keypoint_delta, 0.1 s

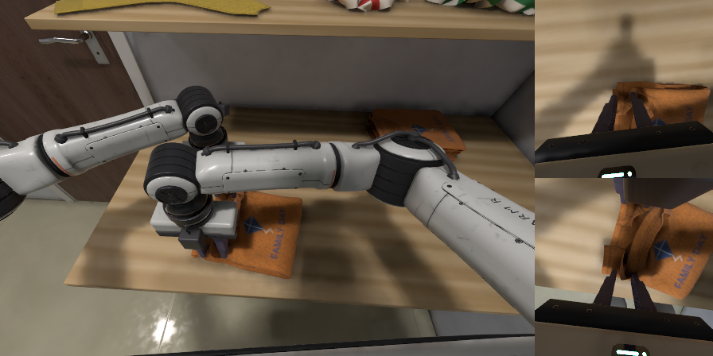R -114 478 181, 0 100 0, 100 0 -4, 34. L -107 478 335, 0 100 9, 100 0 -4, 32. Base. Head -3 52. Camera 1293, 0 78 62, 100 0 0

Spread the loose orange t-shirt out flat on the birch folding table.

R500490500 L500493501500500500500500500 B500500500
